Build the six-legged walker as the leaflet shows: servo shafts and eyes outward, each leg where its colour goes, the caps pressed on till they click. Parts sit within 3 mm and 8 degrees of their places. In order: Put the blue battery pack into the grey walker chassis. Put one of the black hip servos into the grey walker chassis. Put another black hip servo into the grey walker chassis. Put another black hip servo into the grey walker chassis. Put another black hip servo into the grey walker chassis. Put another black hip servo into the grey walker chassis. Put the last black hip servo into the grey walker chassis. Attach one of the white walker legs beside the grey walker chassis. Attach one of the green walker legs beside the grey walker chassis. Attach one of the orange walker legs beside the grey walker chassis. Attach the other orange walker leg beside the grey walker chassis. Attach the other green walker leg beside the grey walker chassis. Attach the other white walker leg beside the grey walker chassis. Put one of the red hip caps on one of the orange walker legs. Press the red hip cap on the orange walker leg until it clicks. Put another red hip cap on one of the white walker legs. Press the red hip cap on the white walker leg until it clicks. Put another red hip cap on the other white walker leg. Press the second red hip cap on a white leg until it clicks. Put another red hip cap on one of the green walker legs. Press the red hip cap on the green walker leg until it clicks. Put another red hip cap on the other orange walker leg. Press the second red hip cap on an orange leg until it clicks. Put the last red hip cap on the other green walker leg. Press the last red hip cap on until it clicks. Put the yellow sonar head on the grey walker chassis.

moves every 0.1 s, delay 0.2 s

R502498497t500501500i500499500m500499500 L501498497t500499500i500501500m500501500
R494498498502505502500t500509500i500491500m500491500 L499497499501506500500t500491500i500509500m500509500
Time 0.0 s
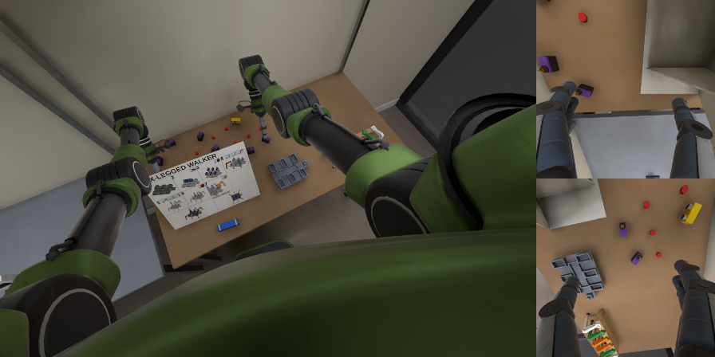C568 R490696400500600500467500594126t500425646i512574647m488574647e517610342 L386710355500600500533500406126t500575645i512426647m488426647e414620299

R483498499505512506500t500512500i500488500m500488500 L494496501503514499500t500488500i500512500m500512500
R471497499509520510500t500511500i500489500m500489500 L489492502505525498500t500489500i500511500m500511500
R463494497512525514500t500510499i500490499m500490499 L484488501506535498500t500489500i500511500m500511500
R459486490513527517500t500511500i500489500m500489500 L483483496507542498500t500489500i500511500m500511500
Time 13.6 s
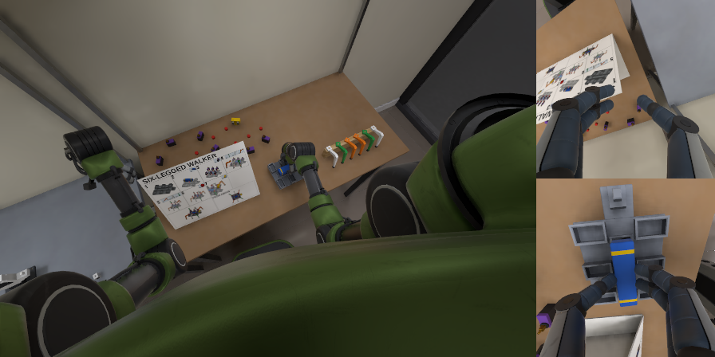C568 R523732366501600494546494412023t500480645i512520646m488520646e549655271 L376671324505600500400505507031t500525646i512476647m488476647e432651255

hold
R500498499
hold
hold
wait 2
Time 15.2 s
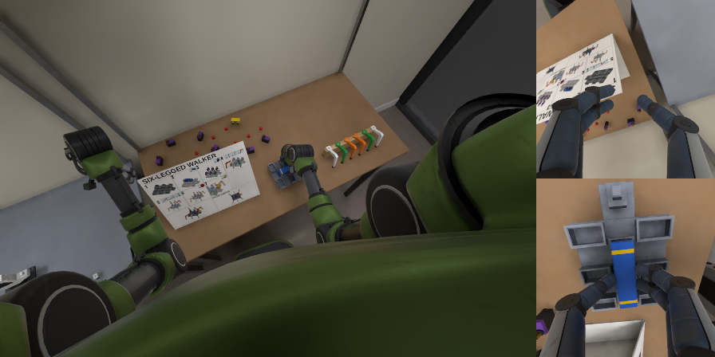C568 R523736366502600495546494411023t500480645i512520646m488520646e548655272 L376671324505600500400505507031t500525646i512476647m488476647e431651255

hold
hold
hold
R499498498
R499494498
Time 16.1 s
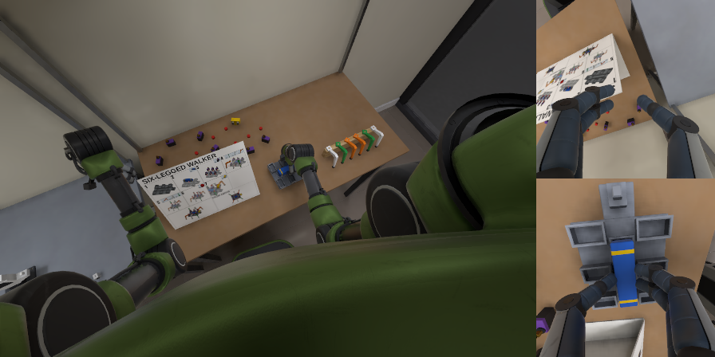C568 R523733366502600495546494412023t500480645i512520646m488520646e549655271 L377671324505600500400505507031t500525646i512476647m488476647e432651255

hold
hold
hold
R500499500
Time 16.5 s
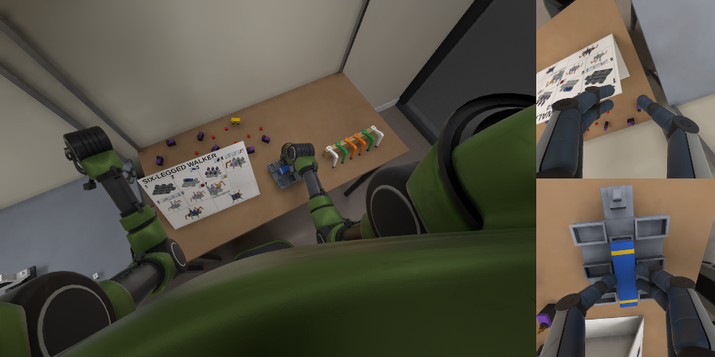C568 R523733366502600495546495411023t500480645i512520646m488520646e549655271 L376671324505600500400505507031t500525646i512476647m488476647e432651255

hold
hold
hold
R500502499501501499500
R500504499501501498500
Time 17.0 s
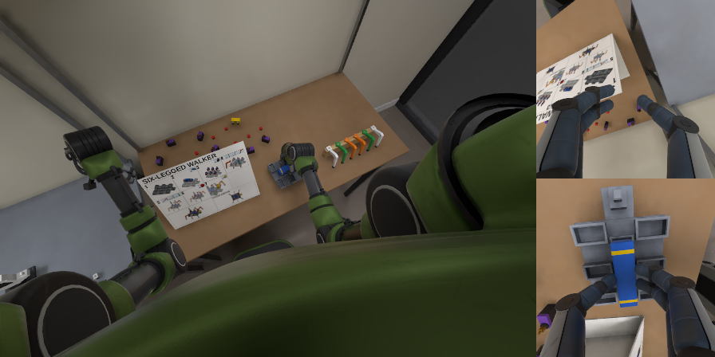C568 R523733366502600495546495411023t500480645i512520646m488520646e549655271 L376671324505600500400505507031t500525646i512476647m488476647e432651255

R500506499
R500506499501500498500
R500506499
R500506499
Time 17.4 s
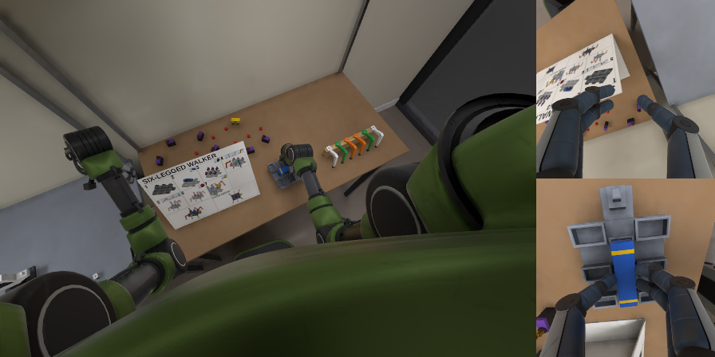C568 R523735366504600496545495411023t500480645i512520646m488520646e549655271 L376671324505600500400505507031t500525646i512476647m488476647e432651255

R501505499
R501503500
hold
hold
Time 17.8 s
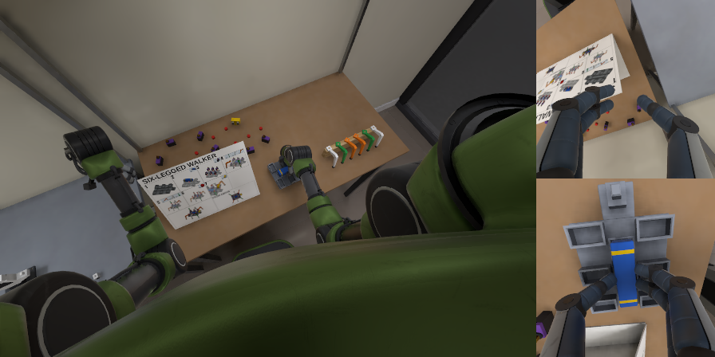C568 R523737366505600497545495411023t500480645i512520646m488520646e549655272 L376671324505600500400505507031t500525646i512476647m488476647e432651255

R500499499
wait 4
R500499499
hold
hold
R500500499t500506498i500493498m500494498
Rt500500501i500499500m500499500
Rt500498500i500502500m500502500
Rt500497500i500503500m500503500
Rt500497500i500504500m500504500
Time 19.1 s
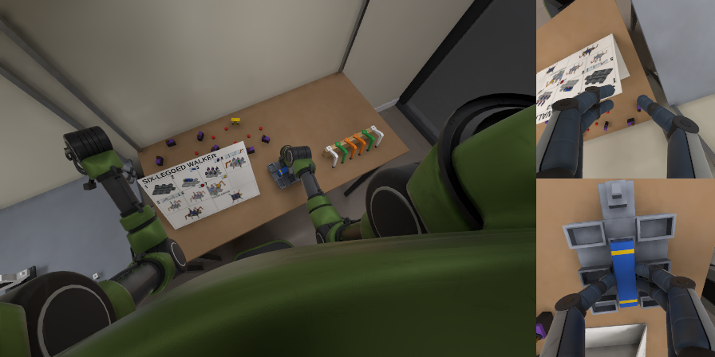C568 R523737366505600497545495411026t500478646i512521647m488522647e549655272 L376671324505600500400505507031t500525646i512476647m488476647e432651256

Rt500495500i500505500m500505500
hold
hold
Rt500498500
hold
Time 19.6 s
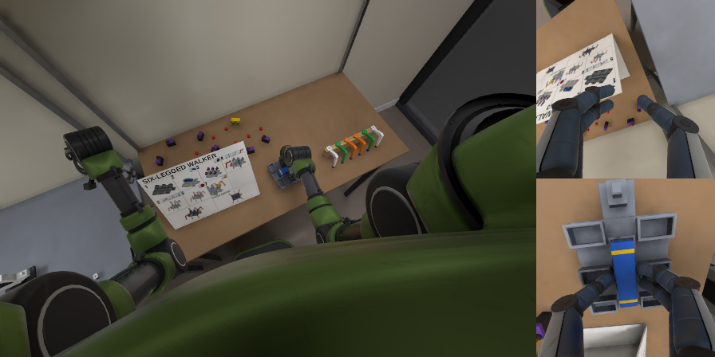C568 R523737366505600497545495411037t500472645i512527647m488527647e549655272 L376671324505600500400505507031t500525646i512476647m488476647e432651255

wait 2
R500496499
R500491499t500503500i500497500m500497500
R501483499t500504499i500497499m500497499
R501477499500499500500t500503500i500497500m500497500
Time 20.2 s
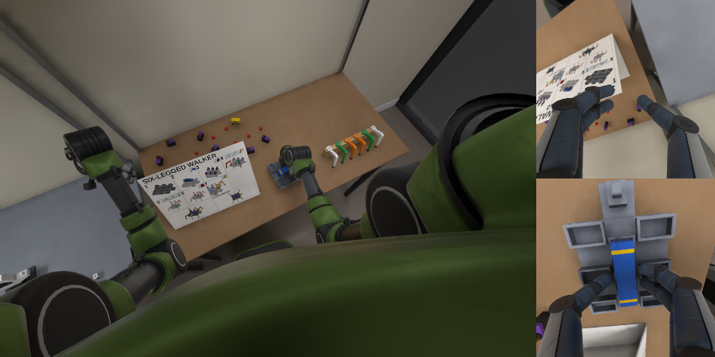C568 R523735366505600497545495411035t500473645i512526647m488526647e549655271 L376671324505600500400505507031t500525646i512476647m488476647e432651255

R499476498499491500500t500505499i500496499m500496499
R496479496498481499500t500500501i500499500m500499500
R493482492498468499500
R489483488498458500500
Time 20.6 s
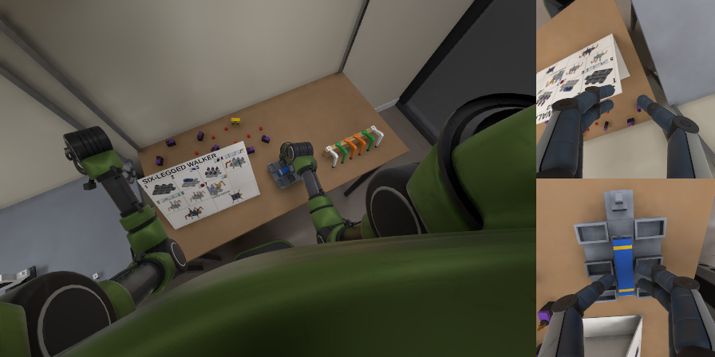C568 R522728365506600496557493418029t500476645i512523646m488523646e549655270 L376671324505600500400505507031t500525646i512476647m488476647e432651256

R486484484498450501500
R484484482498445503500
R484484482498442504500
R485484482498442505500
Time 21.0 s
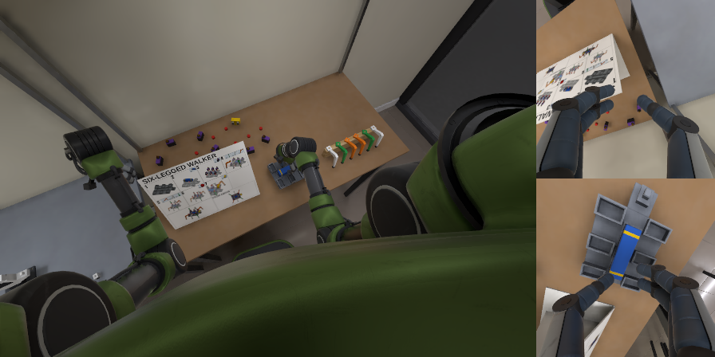C568 R518723360508600498589492456031t500475646i512523646m488523646e549655270 L376671324505600500400505507031t500525646i512476647m488476647e432651255

R486486483499447505500
R488488485499453505500
R491491487499463504500
R493493490498472503500
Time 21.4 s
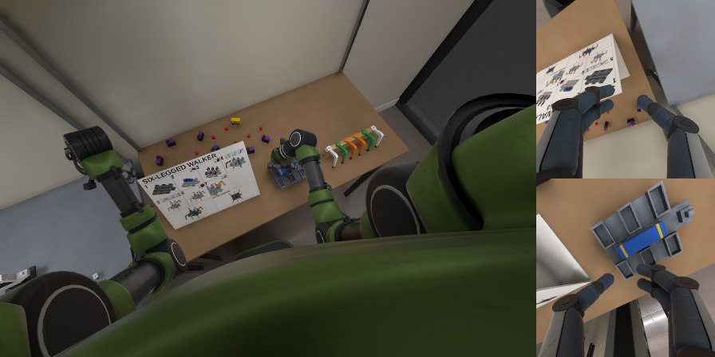C568 R513718355503600501598497519031t500475646i512523646m488523646e548655274 L376671324505600500400505507031t500525646i512476647m488476647e432651255

R496496493499483502500
hold
R500499498
hold
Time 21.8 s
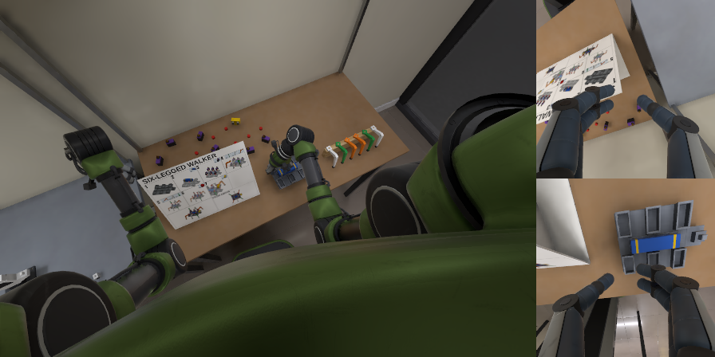C568 R511717352500600500590500544031t500475646i512523646m488523646e548654276 L377671324505600500400505507031t500525646i512476647m488476647e432651255

hold
B502498501
B508493503
B516485505
R502501502 B525478508
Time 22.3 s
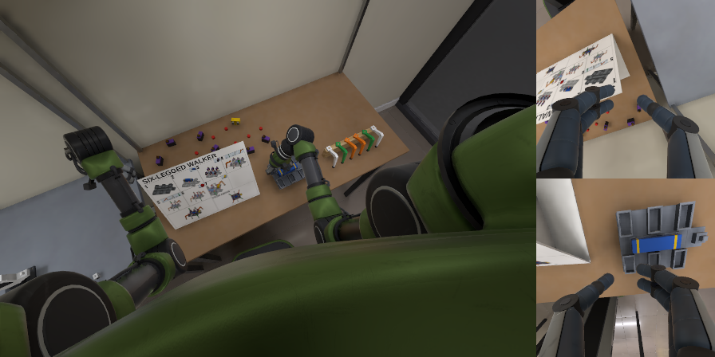C567 R511716353500600500590500544031t500475646i512523646m488523646e548654278 L377671324505600500400505507031t500525646i512476647m488476647e432651257

B533471511
B540465514
B545460515
B549457516
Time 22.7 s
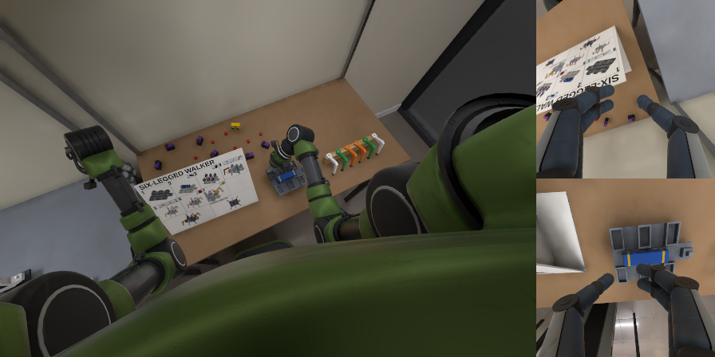C567 R512716353500600500590500544031t500475646i512523646m488523646e548654278 L377671325505600500400505507031t500525646i512476647m488476647e432651257

B550456517
B551456518
B549457517
B547459516
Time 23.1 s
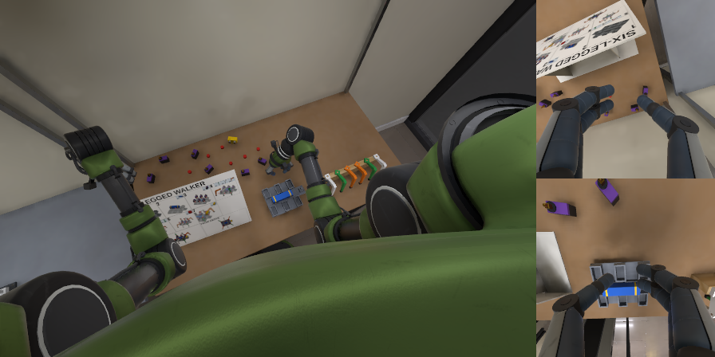C568 R511717352500600500590500544031t500475646i512523646m488523646e548654280 L376671324505600500400505507031t500525646i512476647m488476647e433651258

B542463514
B536468512
R499499497500500500500 B529474510
R499498496 B521482508
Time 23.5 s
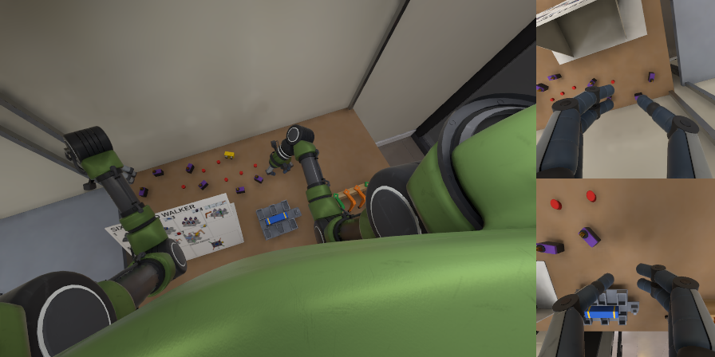C568 R511717352500600500590500544031t500475646i512523646m488523646e548654277 L376671323504600500400504507031t500525646i512476647m488476647e432651256

B512489504
hold
hold
hold
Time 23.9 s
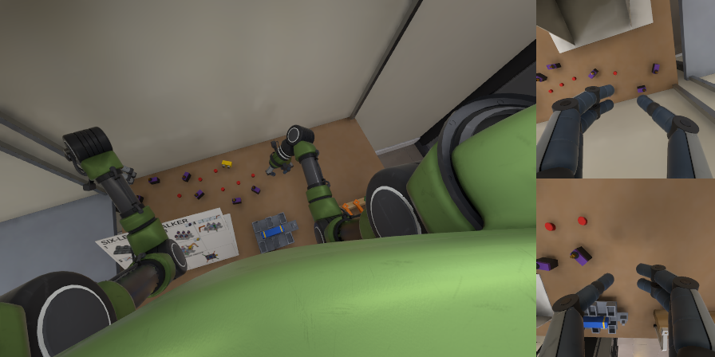C568 R511717351500600499590501544031t500475646i512523646m488523646e547654274 L376671322504600500400504507031t500525646i512476647m488476647e431651253

hold
hold
hold
hold
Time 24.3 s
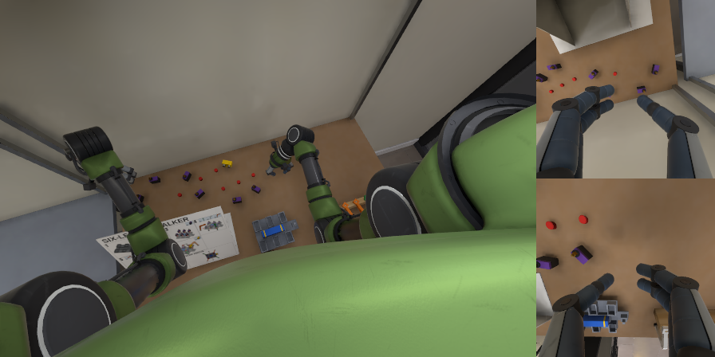C567 R511716353500600500590500544031t500475646i512523646m488523646e548654277 L377671324505600500400505507031t500525646i512476647m488476647e432651257

hold
hold
hold
hold
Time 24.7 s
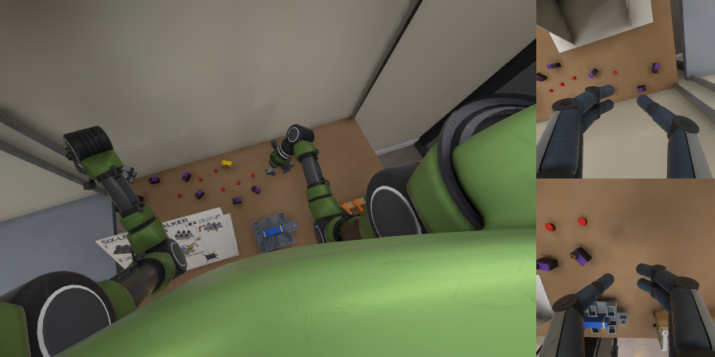C568 R511716352500600500590500544031t500475646i512523646m488523646e548654276 L377671324505600500400505507031t500525646i512476647m488476647e432651255

hold
R498501498503491499500
R496502496506481499500
R492503494510470498500
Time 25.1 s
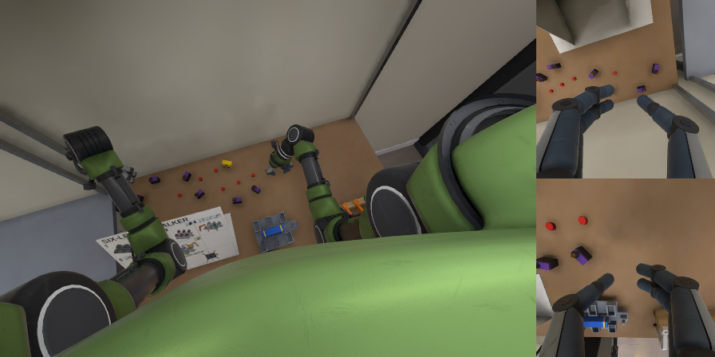C568 R511717352500600500589500546031t500475646i512523646m488523646e548654276 L376671324505600500400505507031t500525646i512476647m488476647e432651256

R490504492512462498500
R488504491513455497500
R487505491514450497500
R487505492514447497500
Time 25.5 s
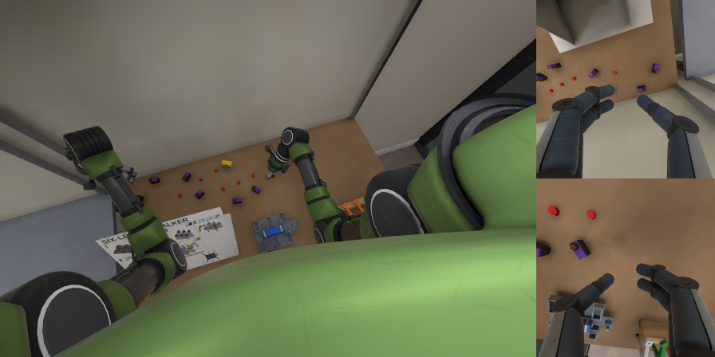C568 R508718351500599512568491573031t500475646i512523646m488523646e548654275 L376671324505600500400505507031t500525646i512476647m488476647e432651255

R487505492513446497500
R487505492512446497500
R486505492511447496500
R486504492510446496500
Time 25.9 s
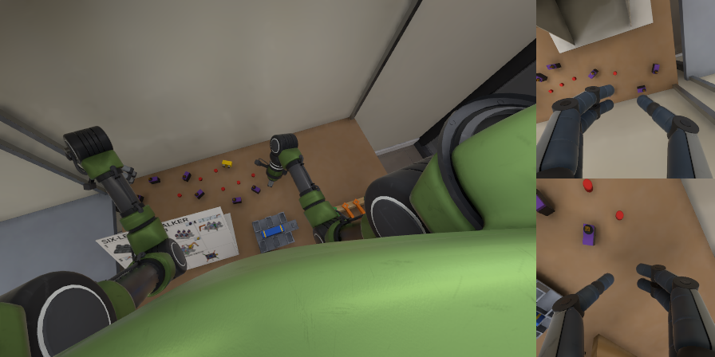C568 R503720348490596527504474596031t500475646i512523646m488523646e548655273 L377671324505600500400505507031t500525646i512476647m488476647e432651255

R486504493509446495500
R487503494508446495500
R487504494507446494500
R486503495506446493500
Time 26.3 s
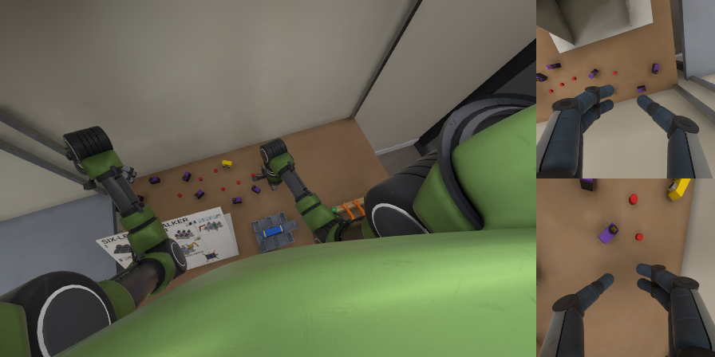C568 R499721346478594527451465580031t500475646i512523646m488523646e548655272 L377671324505600500400505507031t500525646i512476647m488476647e432651256

R486503495505445492500
R486503495504445491500
R486503495504446491500
R486503495503446490500
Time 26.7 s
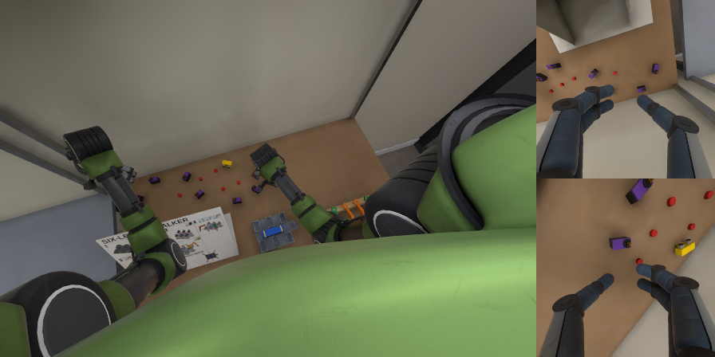C568 R493723344471594517411467530031t500475646i512523646m488523646e547655273 L376671324505600500400505507031t500525646i512476647m488476647e432651256

R486504496503446489500
R486506496503446488500
R487508497503447487500
R490510497502452487500
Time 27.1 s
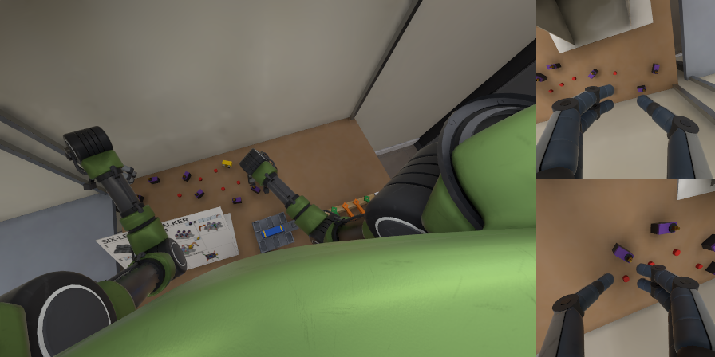C568 R488724343476597503408479468031t500475646i512523646m488523646e545654274 L377671324505600500400505507031t500525646i512476647m488476647e432651256

R492512497502458489500
R495513498501467491500
R498513498501475493500
R499514499501485496500
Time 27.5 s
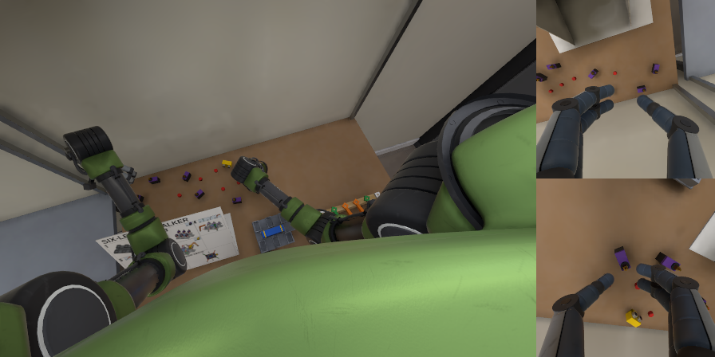C568 R485728342492600496438492422031t500475646i512523646m488523646e543654275 L377671324505600500400505507031t500525646i512476647m488476647e432651255

R501515499
R501513499
R501509499
R501505499
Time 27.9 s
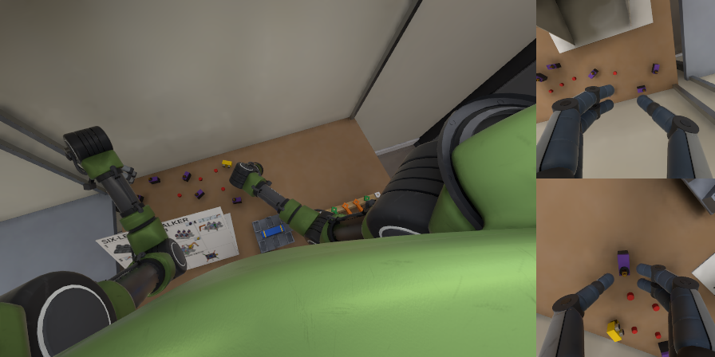C568 R485733342498600496452495412031t500475646i512523646m488523646e542654276 L377671324505600500400505507031t500525646i512476647m488476647e432651256

hold
hold
hold
R502502499500502500500
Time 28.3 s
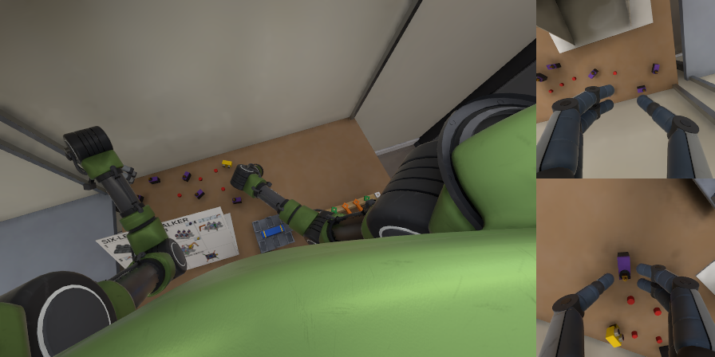C568 R485735342498600496452495412031t500475646i512523646m488523646e542654276 L377671324505600500400505507031t500525646i512476647m488476647e432651256

R503505499499504501500
R503511499
R502515499
R501517499
R501516499t500505499i500497500m500497500
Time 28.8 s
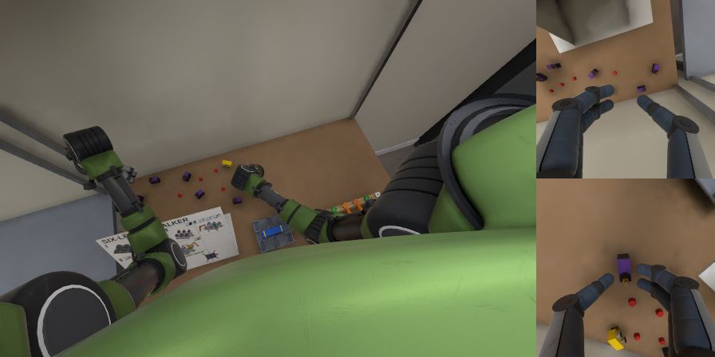C568 R485739342497600495449494414031t500475646i512523646m488523646e541654277 L377671324505600500400505507031t500525646i512476647m488476647e432651256

R501512499t500506499i500496500m500496500
R501508499t500506500
Rt500505500i500496500m500496500
Rt500504500i500496500m500496500
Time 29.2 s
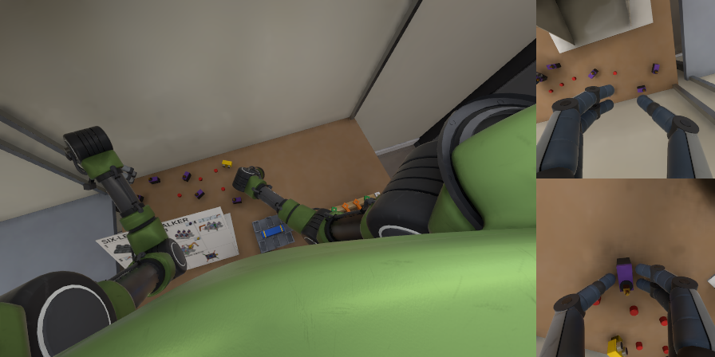C568 R485743341497600495449494414024t500479645i512520646m488520646e540654278 L377671324505600500400505507031t500525646i512476647m488476647e432651255

Rt500505500i500496500
Rt500501500i500501500m500496500
Rt500503498i500498499m500498499
Rt500507497i500495498m500495498
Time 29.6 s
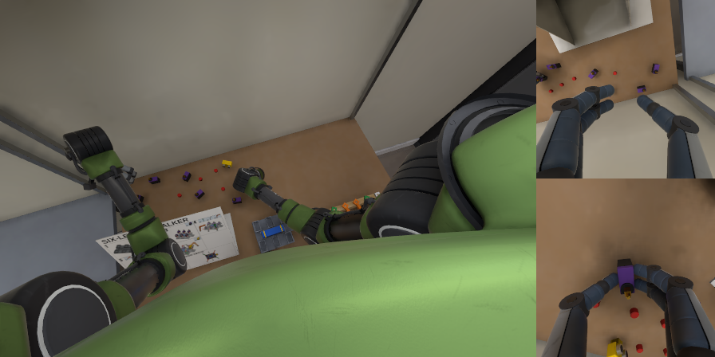C568 R485744342497600495449494414018t500483646i512518647m488518647e540654278 L377671324505600500400505507031t500525646i512476647m488476647e432651256

R501497499t500511495i500491497m500493497
R501493500t500510496
R501486500
R502479499501501500500t500509497
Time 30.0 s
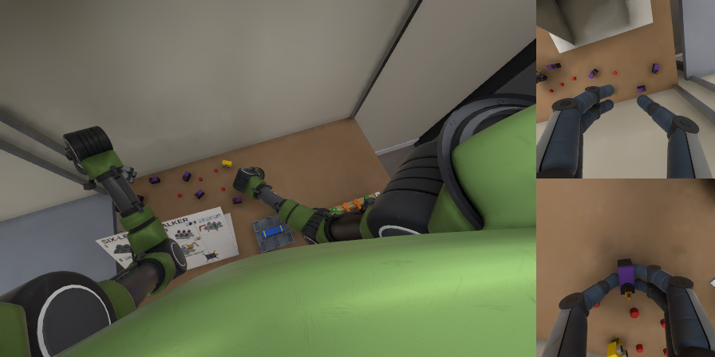C568 R485743341497600495449494414015t500485644i512517646m488517646e540654278 L377671324505600500400505507031t500525646i512476647m488476647e432651255

R505475494501505500500
R509473488501510500500
R518474478500515500500
R527475468500518500500
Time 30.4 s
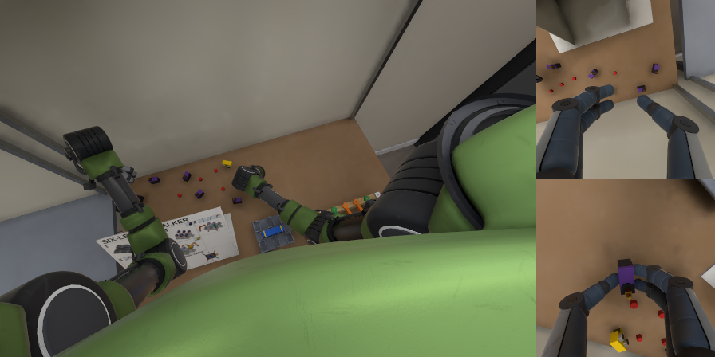C568 R487734339496600496443495418015t500485645i512517646m488517646e543654275 L377671324505600500400505507031t500525646i512476647m488476647e432651255

R536477458500521500500
R540479453500522500500
R543483450499524499500
R543488449499524499500
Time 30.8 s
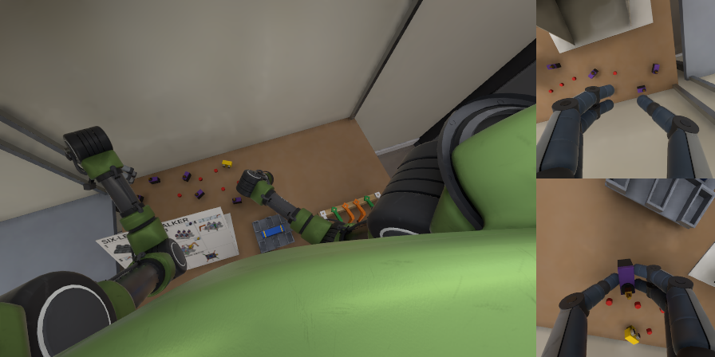C568 R499726326495600498424495435015t500485645i512517646m488517646e555654266 L377671324505600500400505507031t500525646i512476647m488476647e432651256

R541493453498523499500
R536497459499520500500
R526504470499517500500
R517510480499514500500
